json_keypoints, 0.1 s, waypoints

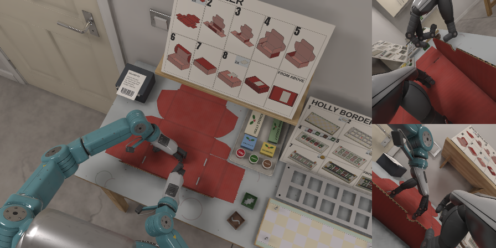R 429 -34 935, 50 4 -87, 86 6 50, 27, tips 16 18 106, 16 76 107, 6 44 75. L 505 46 876, 1 -1 -100, -11 99 -2, 89, tips 14 6 124, 21 -98 126, 4 -98 125. Base. Camera 115 -215 2281, 35 17 -92, 44 -90 0
{"right": {"points": [369.0, -39.3, 1039.4, 408.5, -35.5, 923.8, 448.7, -32.7, 947.0], "thumb": [15.9, 18.4, 106.0], "index": [16.2, 76.0, 107.4], "middle": [6.1, 43.8, 74.5]}, "left": {"points": [503.6, 47.3, 996.0, 498.5, 99.6, 875.1, 510.8, -8.5, 876.9], "thumb": [14.5, 5.7, 124.0], "index": [20.9, -98.2, 125.6], "middle": [4.1, -98.0, 124.6]}, "base": [0.0, 0.0, 0.000]}

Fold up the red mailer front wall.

{"right": {"points": [372.3, -39.4, 1035.1, 411.3, -35.9, 919.1, 453.3, -32.9, 943.5], "thumb": [16.7, 17.2, 106.0], "index": [16.2, 76.1, 107.5], "middle": [6.1, 43.8, 74.6]}, "left": {"points": [503.7, 48.9, 989.9, 498.0, 100.4, 868.9, 510.2, -7.0, 871.0], "thumb": [15.7, 4.6, 124.4], "index": [20.8, -96.6, 125.5], "middle": [4.1, -98.9, 125.0]}, "base": [-0.4, 0.0, 0.000]}
